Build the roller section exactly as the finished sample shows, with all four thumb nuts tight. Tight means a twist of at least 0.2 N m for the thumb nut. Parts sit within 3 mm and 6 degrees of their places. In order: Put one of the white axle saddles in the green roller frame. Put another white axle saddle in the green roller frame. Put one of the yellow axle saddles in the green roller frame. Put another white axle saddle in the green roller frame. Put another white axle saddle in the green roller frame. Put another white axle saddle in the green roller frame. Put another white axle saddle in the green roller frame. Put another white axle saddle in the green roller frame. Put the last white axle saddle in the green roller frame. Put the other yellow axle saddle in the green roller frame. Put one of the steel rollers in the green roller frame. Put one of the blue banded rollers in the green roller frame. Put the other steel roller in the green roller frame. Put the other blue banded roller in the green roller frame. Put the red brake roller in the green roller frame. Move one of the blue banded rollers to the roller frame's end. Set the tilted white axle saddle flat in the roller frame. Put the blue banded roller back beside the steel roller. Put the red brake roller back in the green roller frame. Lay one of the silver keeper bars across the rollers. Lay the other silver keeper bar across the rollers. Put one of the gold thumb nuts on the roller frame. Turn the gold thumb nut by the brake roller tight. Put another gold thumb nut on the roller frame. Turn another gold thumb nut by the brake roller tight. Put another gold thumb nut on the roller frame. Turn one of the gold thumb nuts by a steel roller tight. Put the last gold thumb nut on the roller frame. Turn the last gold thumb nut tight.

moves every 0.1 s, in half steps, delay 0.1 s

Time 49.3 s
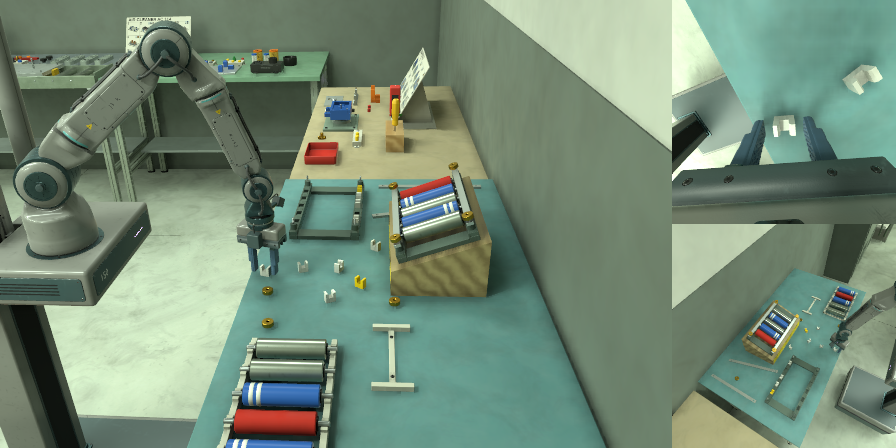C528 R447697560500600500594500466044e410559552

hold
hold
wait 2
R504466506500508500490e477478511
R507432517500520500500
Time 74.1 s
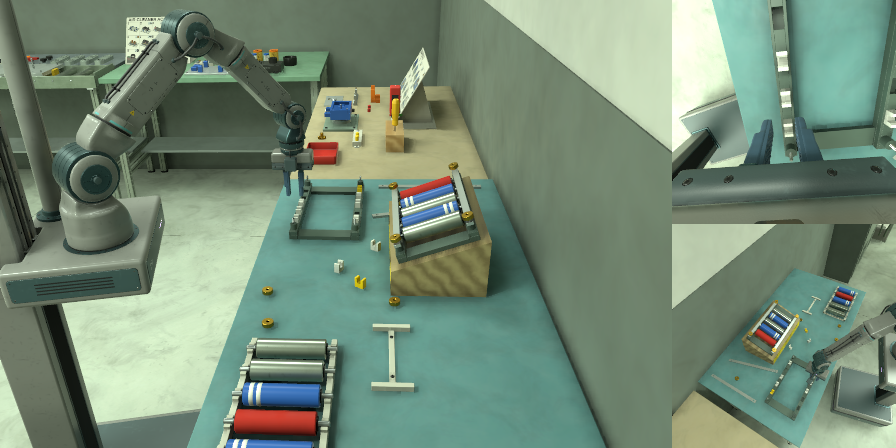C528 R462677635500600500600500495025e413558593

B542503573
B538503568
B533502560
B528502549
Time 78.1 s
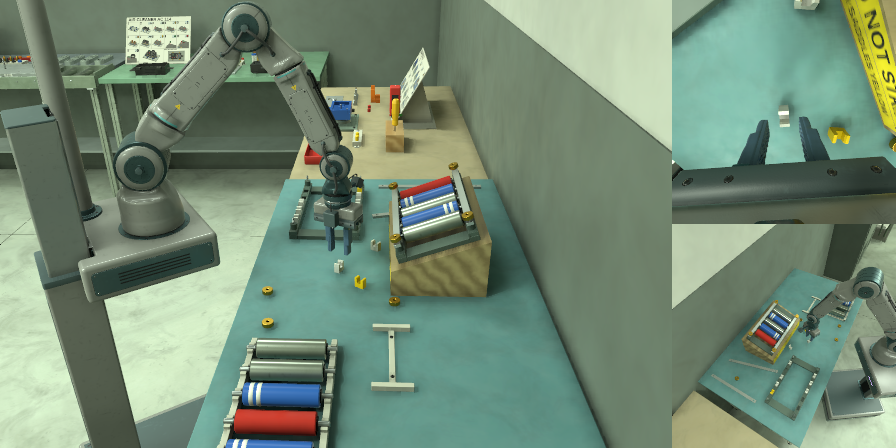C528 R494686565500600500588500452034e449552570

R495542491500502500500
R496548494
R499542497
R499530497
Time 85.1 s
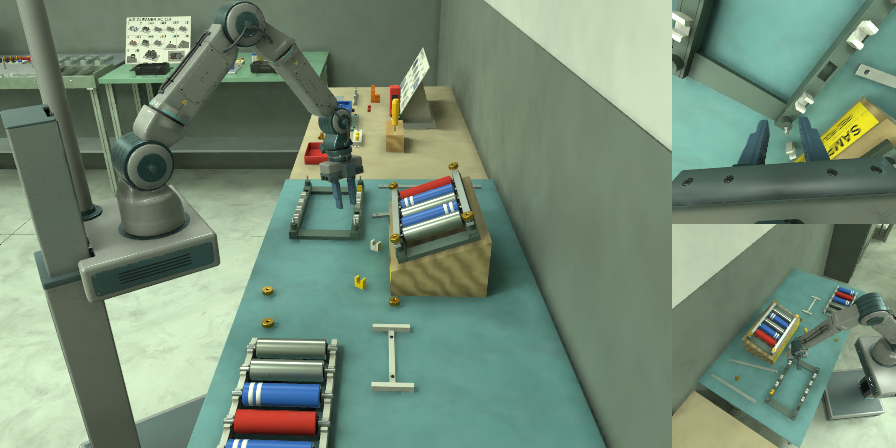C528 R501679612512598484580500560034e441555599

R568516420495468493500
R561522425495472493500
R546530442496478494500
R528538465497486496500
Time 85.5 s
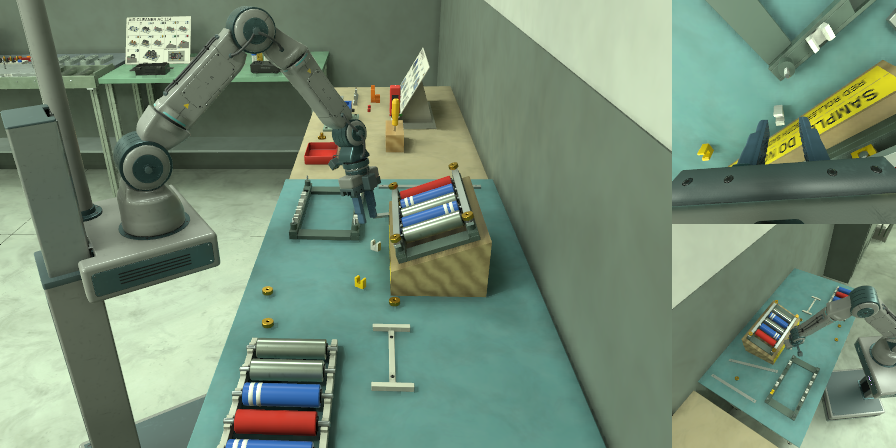C528 R515682595520596482564500577034e448557590

R515532483497492496500
hold
R500502500
hold
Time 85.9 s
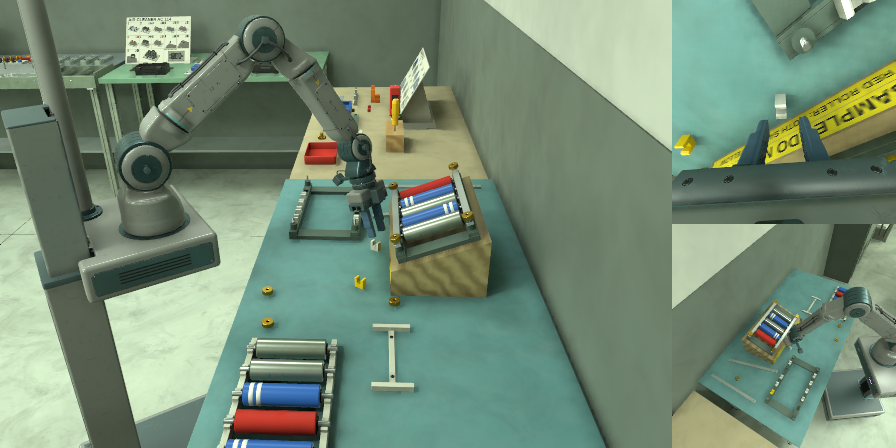C528 R519688590524596482558500581034e452562589

hold
R497512496502504501500
R496524494502506501500
R497534492500504500500
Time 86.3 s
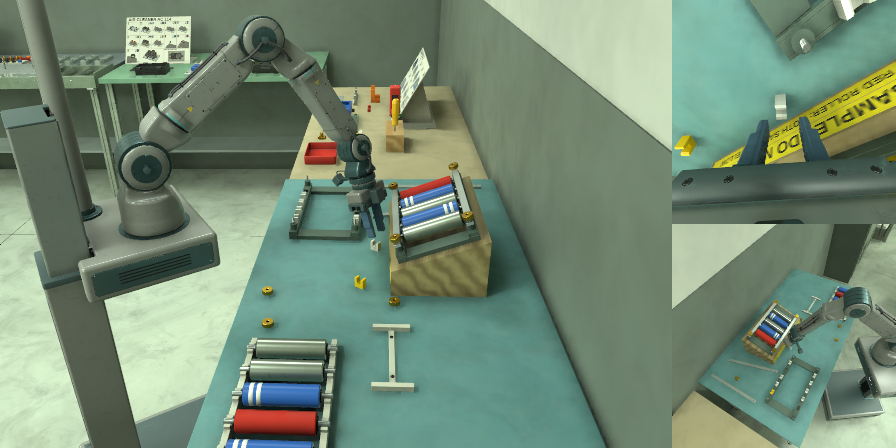C528 R519689590524596483559500581034e453562590

R497534496
R497526501
R499514502
R500506500
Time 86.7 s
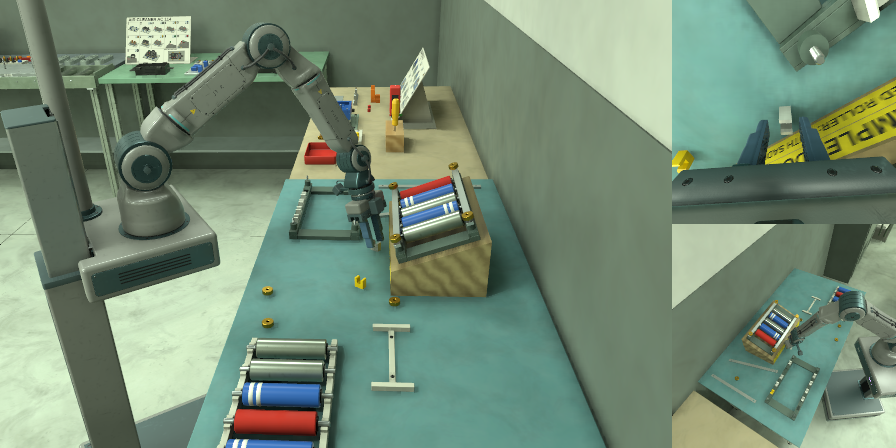C528 R518695589523596482561500580034e455566592

hold
hold
R500500500500502500473
hold
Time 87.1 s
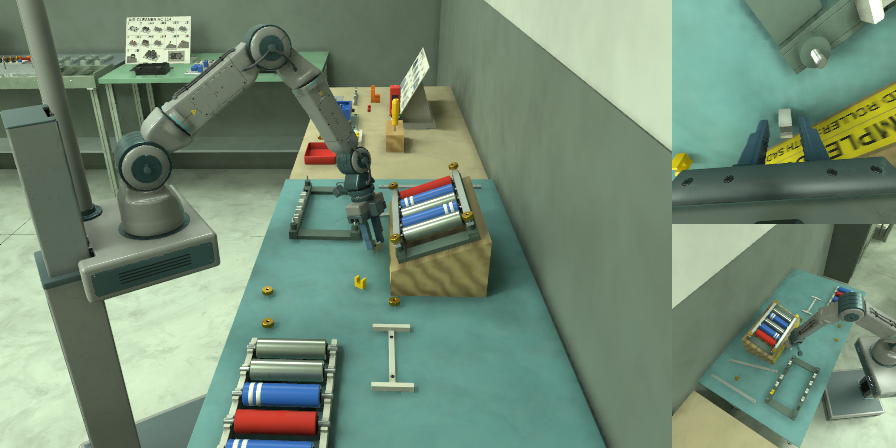C528 R518696589523596482561500580034e456567592

R500500500500500500500
hold
hold
hold
R485472499500508500500
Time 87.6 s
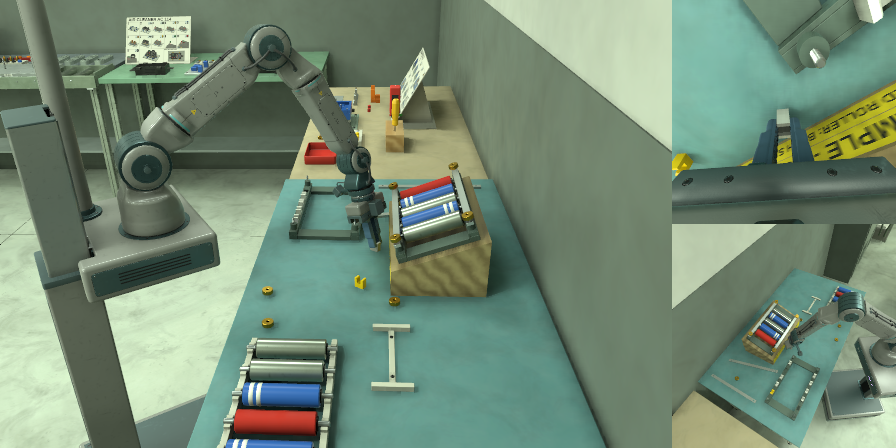C528 R518696589523596482561500579013e456567592

R466444501500518500500
R432440511500526500500
R406456523500532500500
R402468537499538502500
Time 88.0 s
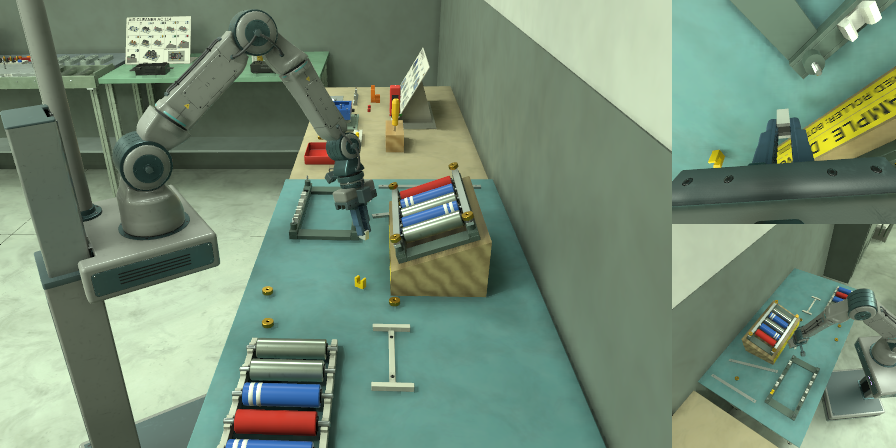C528 R508686590521596479572499570013e448559593

R408474551499546502500e433476554
R424480570499556502500
R445486586499564502500
R488490594499562502500
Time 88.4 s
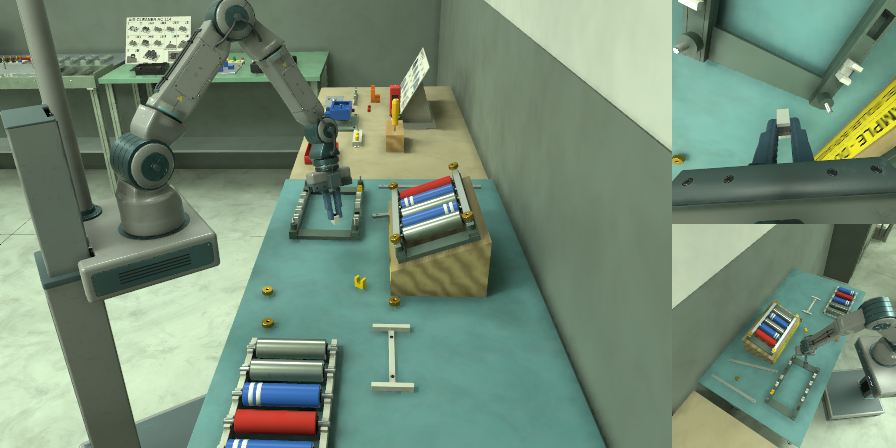C528 R490681603512596473592500539013e434553604

R528494594500554500500
R556498590500544500500
R571504583500534500500
R569514569502524501500
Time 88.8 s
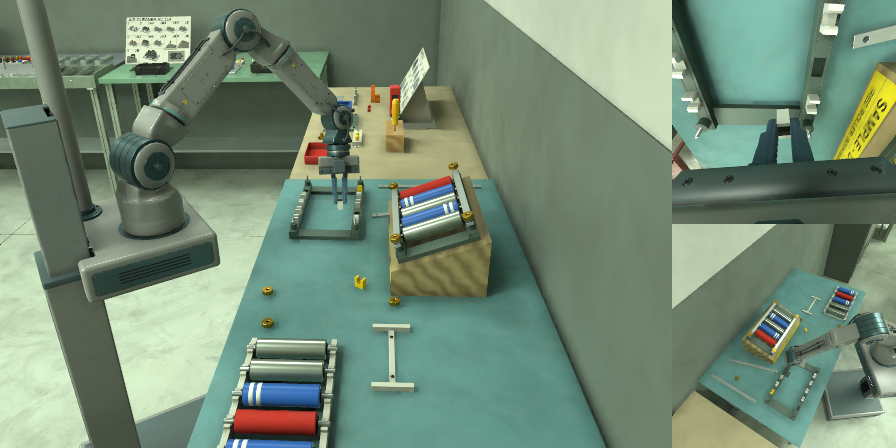C528 R497680623501595470600500502013e435562614

R557524552502514501500
R534536526501508498500
R512544508
R500530500
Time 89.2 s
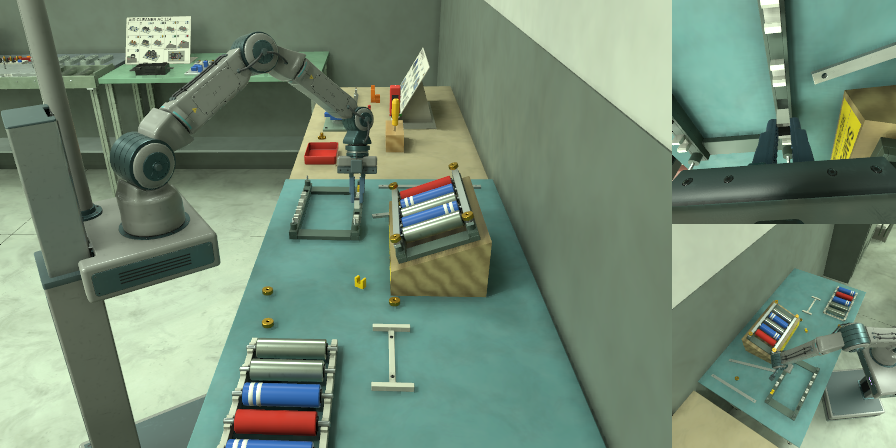C528 R507686632497595470600500492013e444576619

R501510498
hold
hold
R498502499500498500500
R496504498
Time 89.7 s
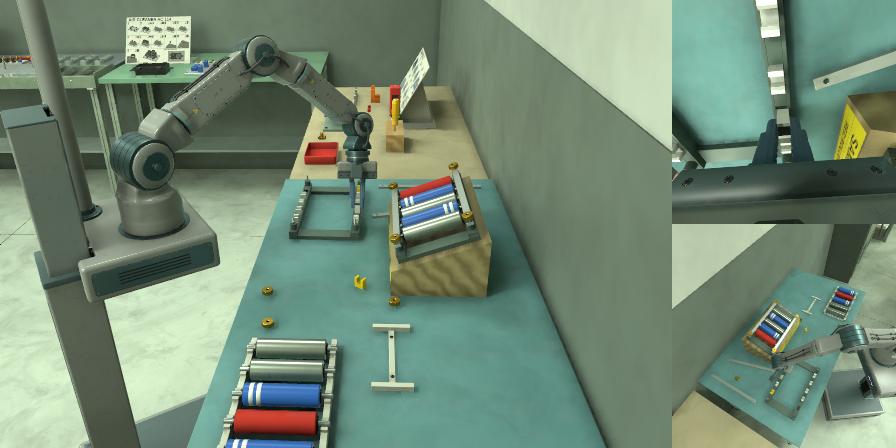C528 R507688631498596471600500492013e445578620

R496506498
R498506499
R501508498
R503508499
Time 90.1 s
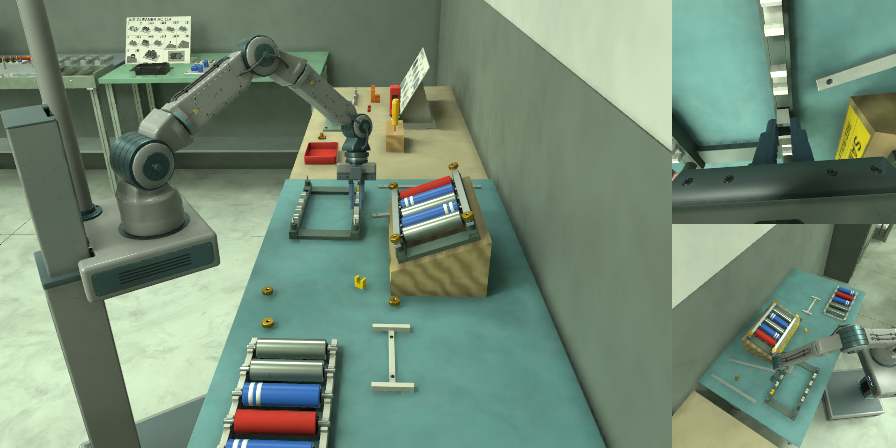C528 R506690631498596471600500493013e445578620

R501510498
R499514497
R498510499
hold
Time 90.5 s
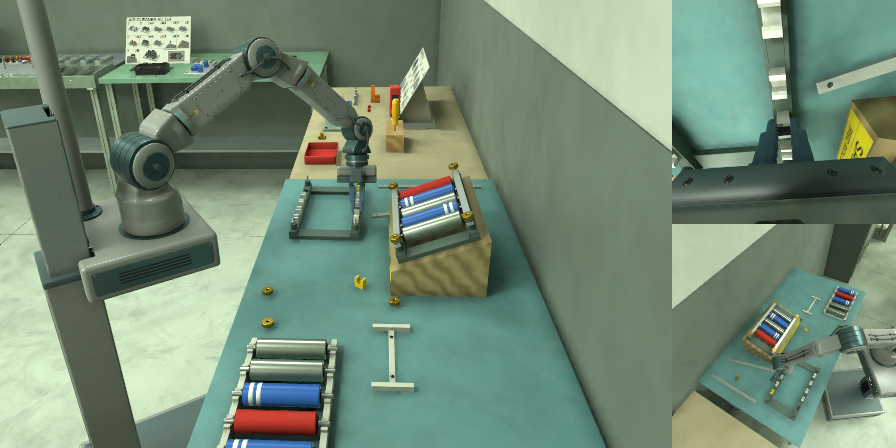C528 R506692631498596471600500493013e445579620

hold
hold
R500500500500500500515
R500500500500500500512
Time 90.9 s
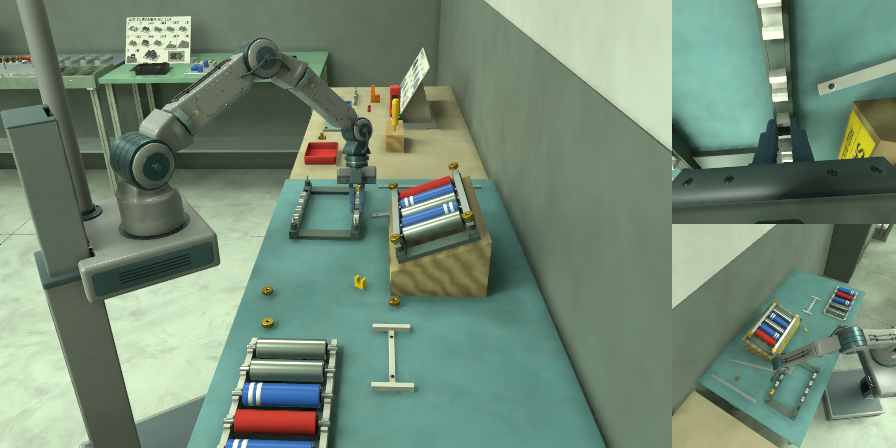C528 R506692631498596471600500493014e445580620

hold
hold
R499484497e493492501
R500458496502502501500e487474494
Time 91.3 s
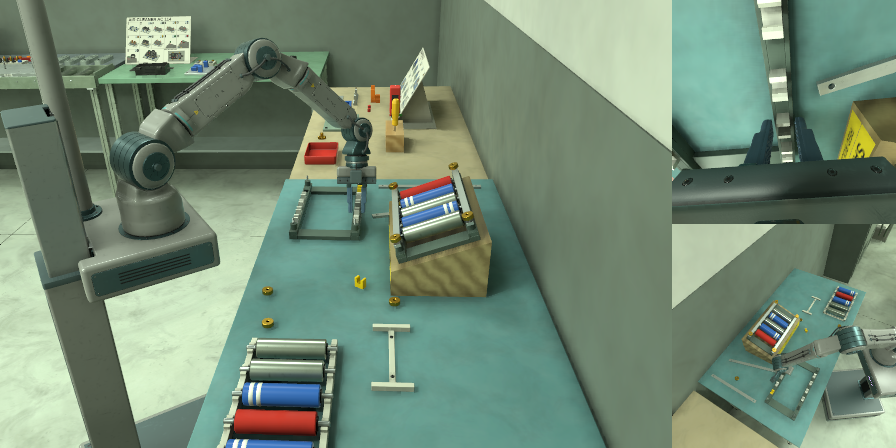C528 R506692631498596471600500493025e445580620

R500442478504506500500
R500446445509510500500
R499462415512514499519
R500478400512518497500
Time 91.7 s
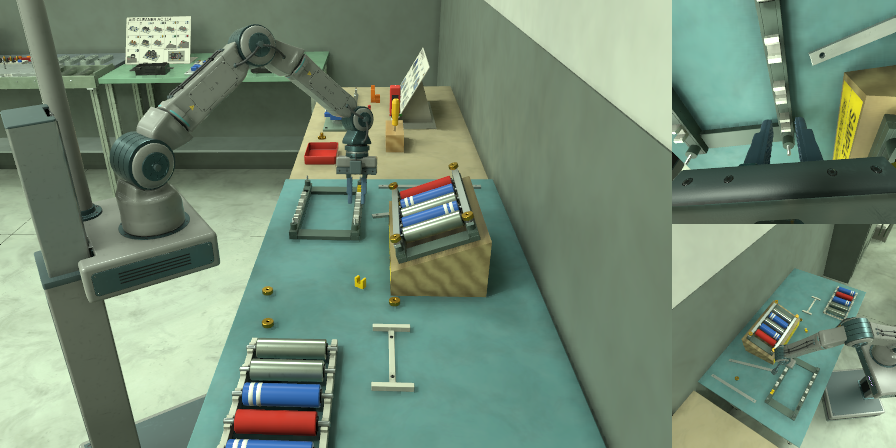C528 R506681623497597475599500488025e443571615

R499488397514520498500
R500494400514520498500
R502496401515520496500
R501498402515522496500
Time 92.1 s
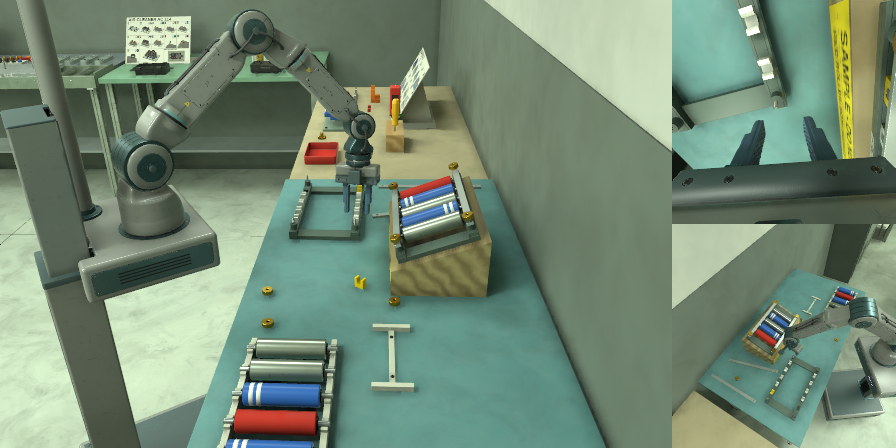C528 R506679602496599486596500473044e445561601

R500502400515522496500
R501506398514522494500
R500504395514522494500
R501500398514522494500e507484421
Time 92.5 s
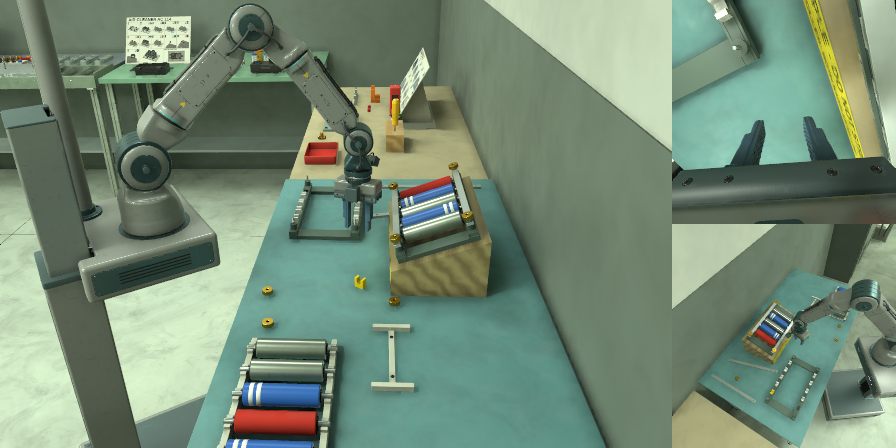C528 R506680580499600498591500458044e448555585

R503498397515520492500e505488420
R505500398512520493500e506492419
R506508401511518492500e511500418
R506520410510516494500
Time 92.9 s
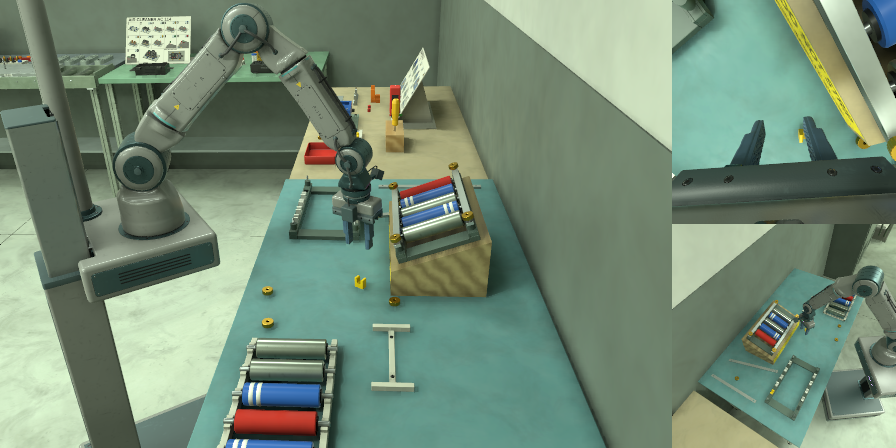C528 R507680558505600507583500445044e450552567

R503532430507512495500
R500536460504508495500
R499528484
R500514496
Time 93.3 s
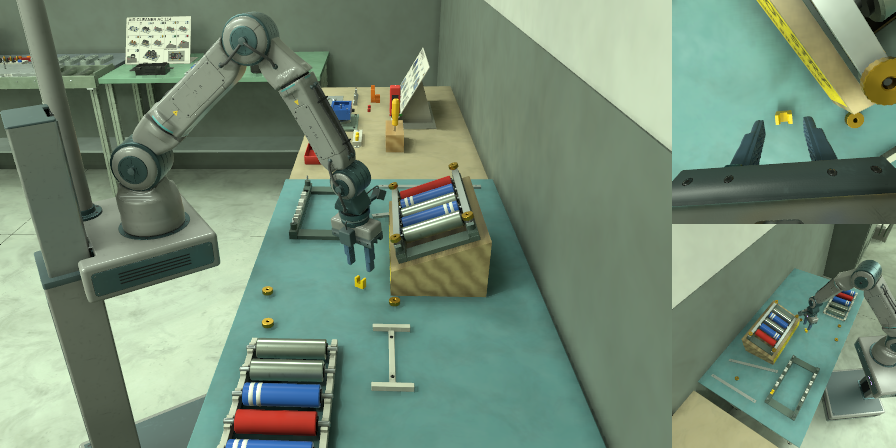C528 R507686545509599512579500438044e453555554

R500502500500500500500
hold
hold
R500500500
R500502500
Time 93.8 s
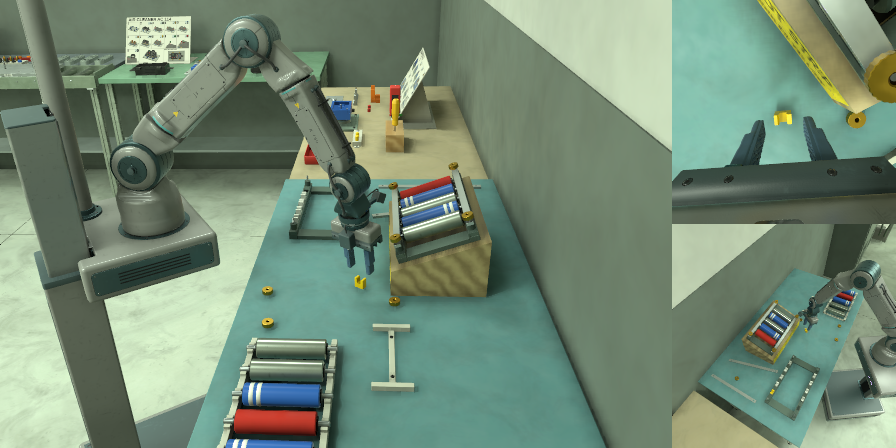C528 R507687545509599512579500438044e454556553

R499516502
R497532505500498500500
R496540503
R496540500
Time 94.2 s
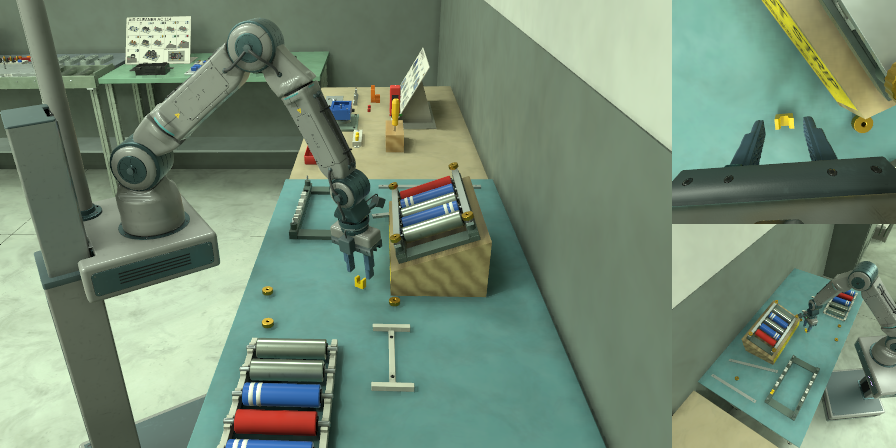C528 R507692546509599512579500439044e456558552

R498528499
R500516500
hold
hold
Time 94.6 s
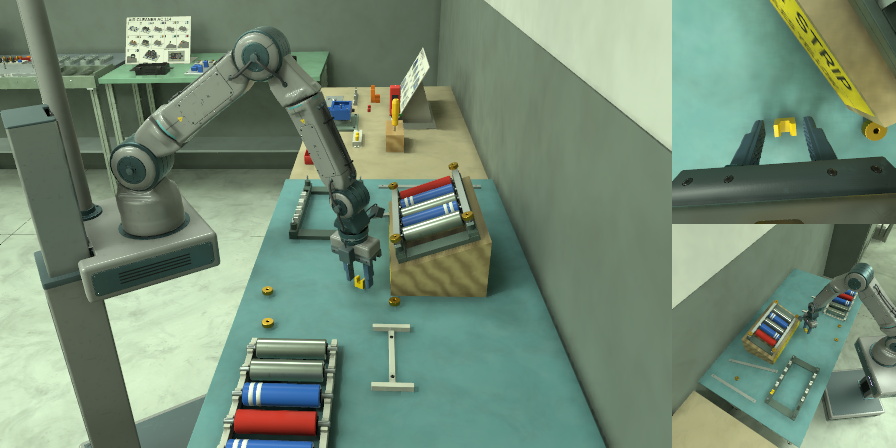C528 R506697546509599512579500439044e459562550

R500500500500500500470
hold
hold
hold
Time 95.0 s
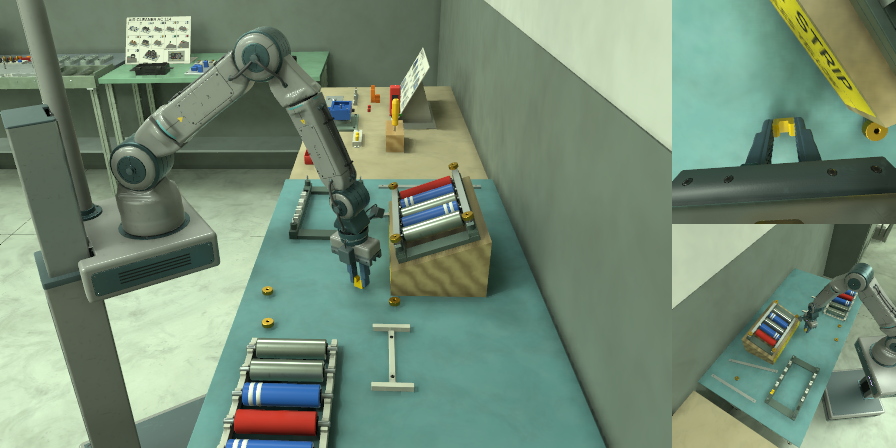C528 R506697546509599512579500439023e459562550

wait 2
R489478519500502500500
R477456542500504500500
R468452571500508500500
R462462591500514500500
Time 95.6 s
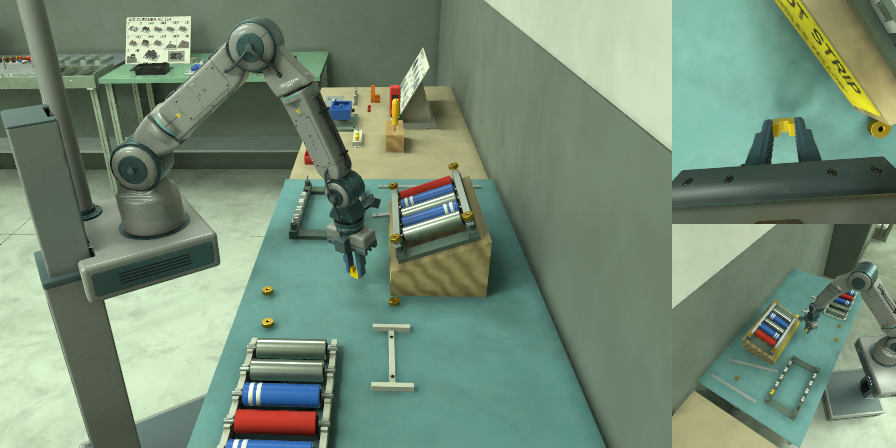C528 R503691552510599512578499437023e456558553

R458468600500516500500
R455470601502516501500
R455476601502518501500
R460482601500520500500e459482584
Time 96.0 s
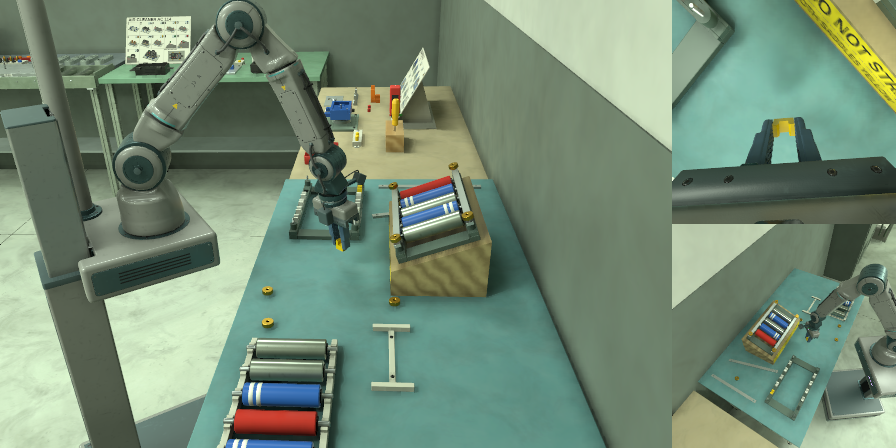C528 R494684573511599511570500428023e447550567

R462488606499520502500
R463488609499520502500
R466486606500520500500
R467484604500522500500
